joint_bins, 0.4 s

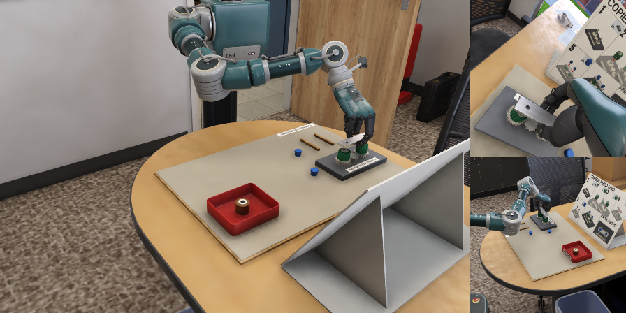R joints 77 4 -75 81 44 -82 59, 599 170 89, 0 1 -100, 97 25 0, 21, tips 15 28 124, 23 63 126, 6 64 125, -11 42 56, -22 42 51. Torso joints 529. Base. Camera 1387 -448 566, -82 29 -49, 32 95 1

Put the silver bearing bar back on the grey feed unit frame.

127 129 128 130 127 128 129 15 128 128 128 128 128 128 128 128 128 128 128 128 128 128 128 128 128 128 128
